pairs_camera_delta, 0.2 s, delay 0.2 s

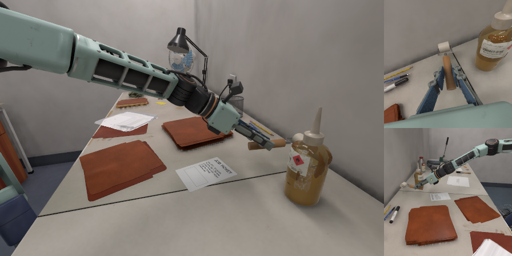R 206 37 530, 84 48 24, 4 39 -92, 23. Camera 330, -5 -92 -39

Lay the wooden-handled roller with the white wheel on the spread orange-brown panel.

position x=-84 y=+1 z=+10 rotation rx=+0.1 ry=+1.2 rz=+0.4 grip=-23
